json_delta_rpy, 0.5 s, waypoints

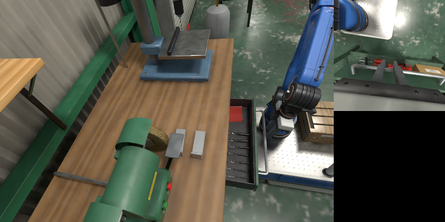R 417 259 38, 22 0 -98, 0 100 0, 29. Camera 614 802 895, 30 -57 -77, -95 -23 -20

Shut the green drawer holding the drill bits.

{"arm": {"position": {"x": 114.6, "y": 0.3, "z": -2.3}, "rotation": {"roll": -0.1, "pitch": -13.5, "yaw": 0.0}}}
